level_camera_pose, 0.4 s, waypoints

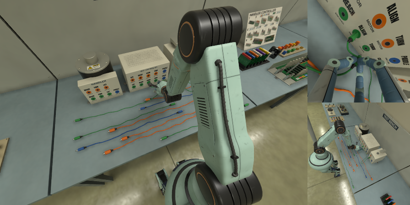R 34 611 569, -23 58 78, 75 -41 52, 4, tips 0 -13 146, 4 2 143, -9 9 146. Base. Head -22 55. Camera 669, 0 82 57, 100 0 0
R509653392477558578575459552004t500500500i500500500m500500500 B500500500 E500500

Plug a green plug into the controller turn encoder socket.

R508653396462558572563459566000t500507497i498499499m507493496
